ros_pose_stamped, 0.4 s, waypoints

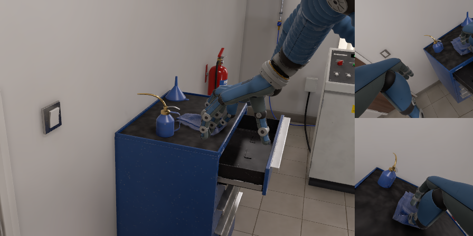R 762 -537 200, 35 -14 -93, 86 -35 38, 31, tips 26 47 198, 37 103 199, 7 103 200, -22 103 194. L 592 -100 338, 0 0 -100, -100 0 0, 154, tips 26 17 196, 37 -167 198, 7 -168 200, -22 -169 194. Camera 411 1042 840, 30 -88 -37, -94 -33 4
right_pose: {position: {x: 0.7617, y: -0.5370, z: 0.1997}, orientation: {x: 0.814, y: 0.548, z: 0.106, w: 0.160}}
right_gripper: {position: 0.0305}
right_thumb: {thumb_x: 0.0264, thumb_y: 0.0466, thumb_z: 0.1978}
right_index: {index_x: 0.0369, index_y: 0.1028, index_z: 0.1995}
right_middle: {middle_x: 0.0070, middle_y: 0.1033, middle_z: 0.1997}
right_ring: {ring_x: -0.0221, ring_y: 0.1034, ring_z: 0.1938}
left_pose: {position: {x: 0.5921, y: -0.0995, z: 0.3384}, orientation: {x: -0.707, y: 0.707, z: 0.001, w: 0.000}}
left_gripper: {position: 0.1536}
left_thumb: {thumb_x: 0.0264, thumb_y: 0.0173, thumb_z: 0.1964}
left_index: {index_x: 0.0371, index_y: -0.1671, index_z: 0.1985}
left_middle: {middle_x: 0.0071, middle_y: -0.1677, middle_z: 0.1996}
left_ring: {ring_x: -0.0221, ring_y: -0.1686, ring_z: 0.1937}

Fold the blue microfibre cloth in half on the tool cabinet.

right_pose: {position: {x: 0.7734, y: -0.5439, z: 0.2428}, orientation: {x: 0.820, y: 0.551, z: 0.084, w: 0.129}}
right_gripper: {position: 0.0304}
right_thumb: {thumb_x: 0.0264, thumb_y: 0.0468, thumb_z: 0.1978}
right_index: {index_x: 0.0370, index_y: 0.1027, index_z: 0.1995}
right_middle: {middle_x: 0.0070, middle_y: 0.1032, middle_z: 0.1997}
right_ring: {ring_x: -0.0221, ring_y: 0.1034, ring_z: 0.1941}
left_pose: {position: {x: 0.5919, y: -0.0992, z: 0.3386}, orientation: {x: -0.707, y: 0.707, z: 0.002, w: 0.000}}
